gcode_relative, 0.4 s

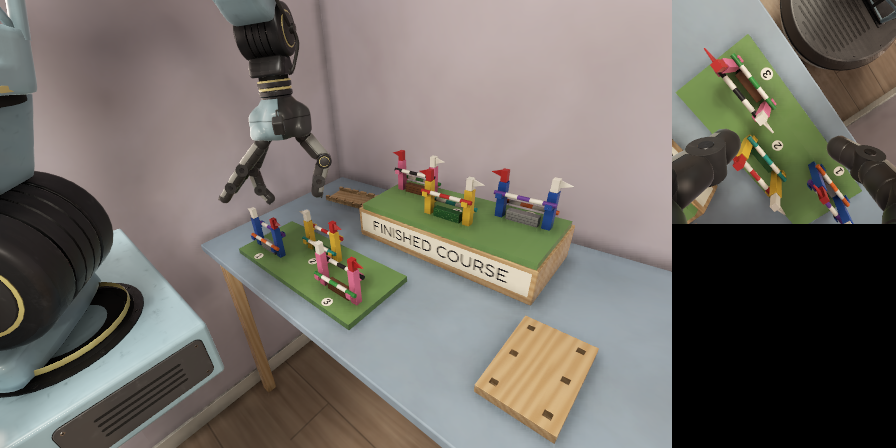R 459 99 276, -8 -7 -99, -77 64 2, 73, tips 0 -49 176, 30 125 157, 0 47 178, -30 123 159. Base. Camera 114 -432 544, 56 66 -50, 72 -69 -12

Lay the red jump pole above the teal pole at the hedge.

G91 G1 X-41.2 Y-25.9 Z21.3 A-0.6 B0.1 C-5.4 S75.8
